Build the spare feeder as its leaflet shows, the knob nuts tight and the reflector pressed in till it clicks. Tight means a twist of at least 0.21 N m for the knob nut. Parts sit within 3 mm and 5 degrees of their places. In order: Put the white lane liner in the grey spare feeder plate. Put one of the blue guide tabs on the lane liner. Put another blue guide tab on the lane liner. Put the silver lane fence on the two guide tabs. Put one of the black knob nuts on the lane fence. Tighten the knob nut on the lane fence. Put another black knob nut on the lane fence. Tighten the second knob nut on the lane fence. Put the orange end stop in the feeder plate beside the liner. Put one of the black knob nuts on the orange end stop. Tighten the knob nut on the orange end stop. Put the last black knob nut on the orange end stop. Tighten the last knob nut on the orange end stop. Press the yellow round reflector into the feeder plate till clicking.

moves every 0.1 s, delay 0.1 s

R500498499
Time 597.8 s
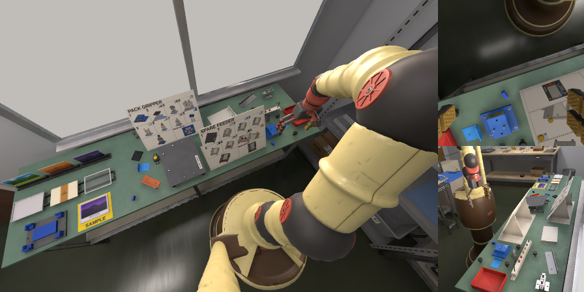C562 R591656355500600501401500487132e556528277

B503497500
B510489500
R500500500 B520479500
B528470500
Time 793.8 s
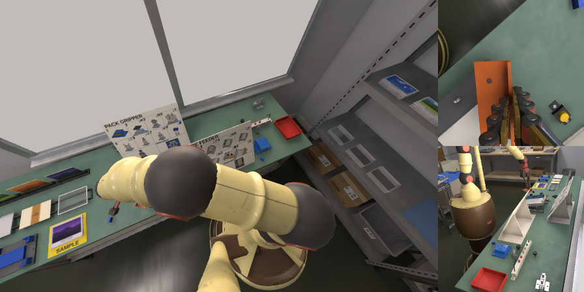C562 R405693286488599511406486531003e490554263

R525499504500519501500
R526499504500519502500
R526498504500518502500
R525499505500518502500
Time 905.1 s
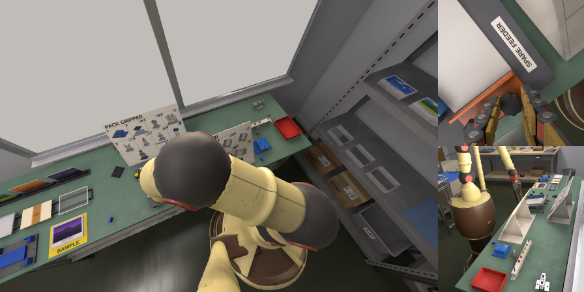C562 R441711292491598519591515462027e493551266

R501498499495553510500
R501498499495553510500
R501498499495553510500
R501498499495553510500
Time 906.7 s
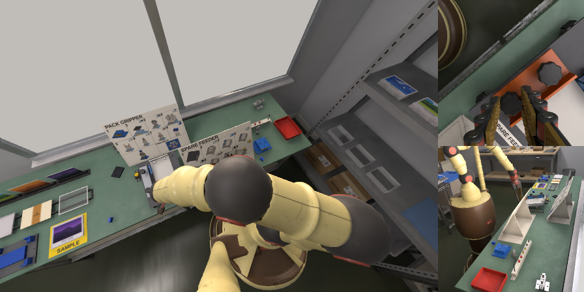C562 R441711292492598519410485541027e510562261

R501498499496546509500
R501498499497537508500
R501498500499522505500
hold
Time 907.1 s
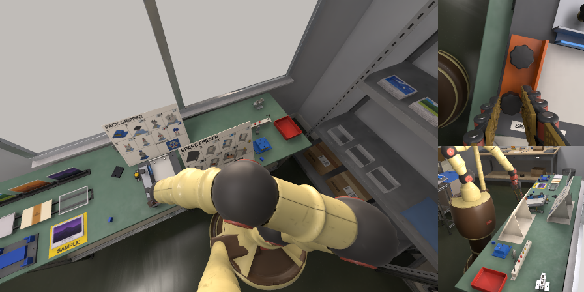C562 R441711292492598519445480581027e512564261

hold
hold
R501498499500501500515
R501498499500501500509
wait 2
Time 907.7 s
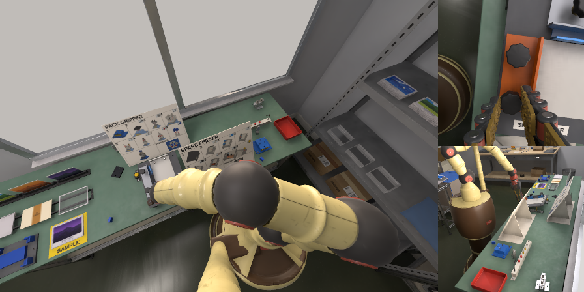C562 R441711292492598519445480581026e512564261

hold
hold
hold
hold
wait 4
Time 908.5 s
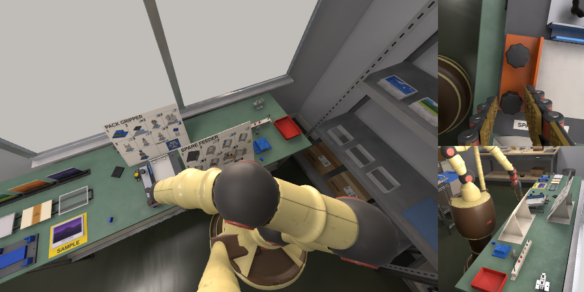C562 R441711292493598519446480582036e512564261

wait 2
R503492498
R504484496
R504474494
R502467493
R493464499498501499500
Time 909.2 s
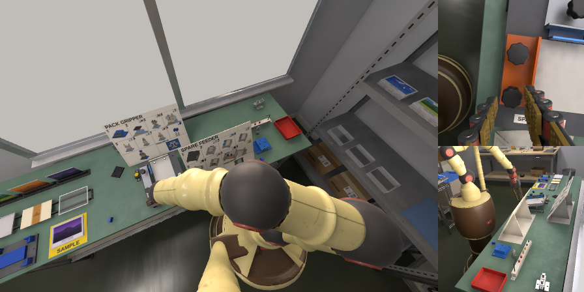C562 R442701290492598519446479582036e518559259

R479466507497502499500
R464476516496503498500
R455487521496504498500
R452493524496504498500
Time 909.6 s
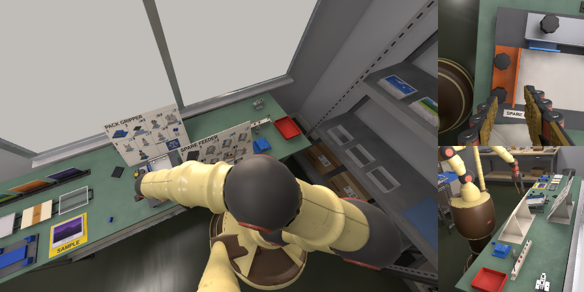C562 R431692294495599515448484584036e509558263

R453494523496503499500
R455493522496503500500
R455492520496504500500
R455491520497504500500
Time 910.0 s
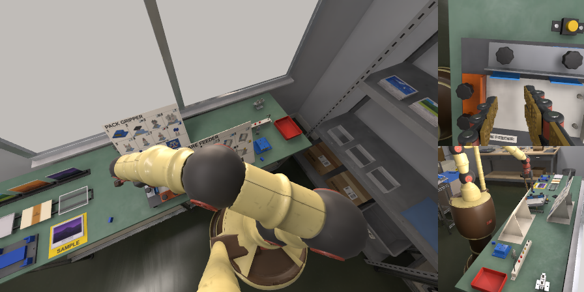C562 R411690304498600509453491588036e494564270

R455492519497503500500
R456491520497503500500
R456491522496504500500
R457496523497503500500e461534521
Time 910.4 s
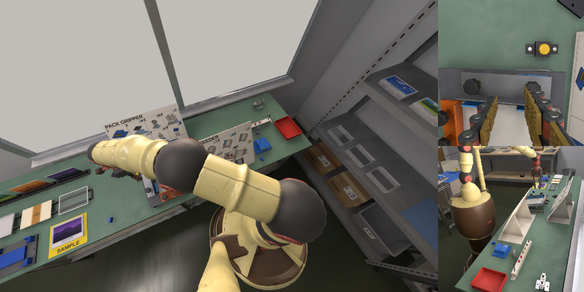C562 R392687313500600503457497590036e479572278

R459506521498502500500e461540520
R468520517499502500500e466542517
R478530512500501501500
R490536505
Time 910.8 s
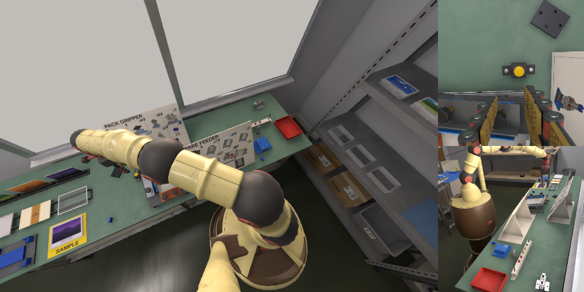C562 R376691321502600499460501592036e466586285

R497535501
R500532498
R502530498
R501526498
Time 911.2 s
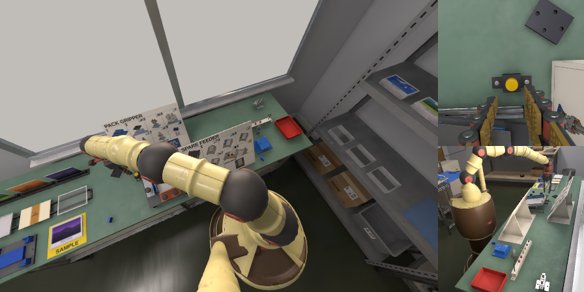C562 R374706322502600500460501592036e463594286

R501523499
R500518499
R501514500
R501509500
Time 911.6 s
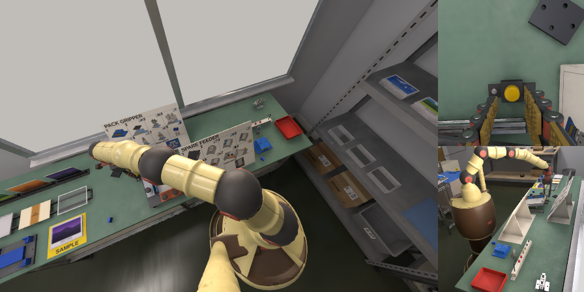C562 R374716322501600500460501592036e461599287

R501506500
hold
R501499499
hold
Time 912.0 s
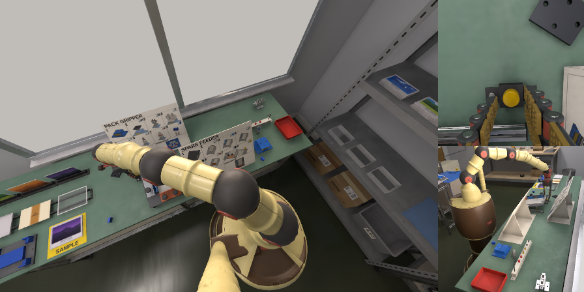C562 R374719322501600500460500592036e461601287

hold
R502501499
R502504499
R501507499
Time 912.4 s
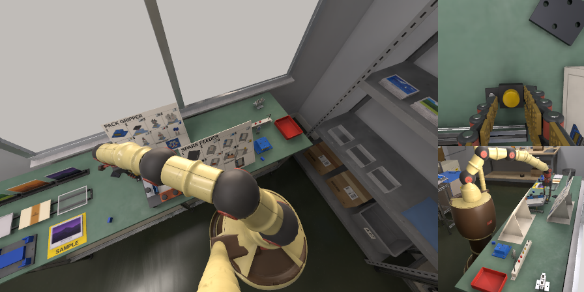C562 R374720322501600500460500592036e460601287

R500507499
R501506499
R502504499
hold
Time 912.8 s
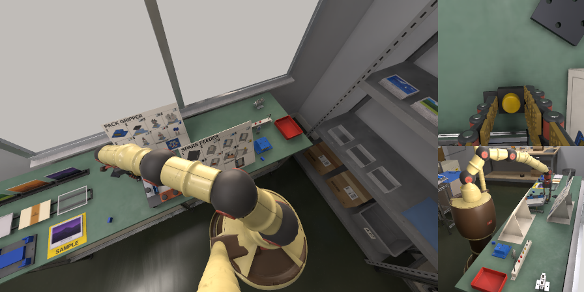C562 R374723322501600500460500592036e460603287

R502499499
R502498500500500500465
hold
Re499510500
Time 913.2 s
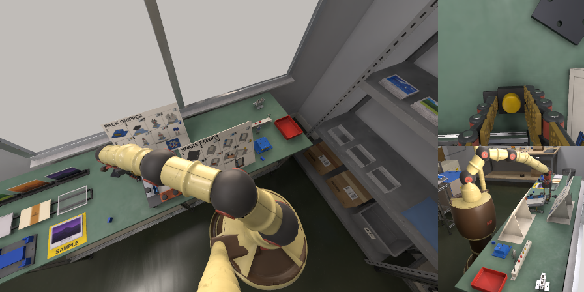C562 R374724322501600500460500592035e460604287

hold
hold
hold
hold
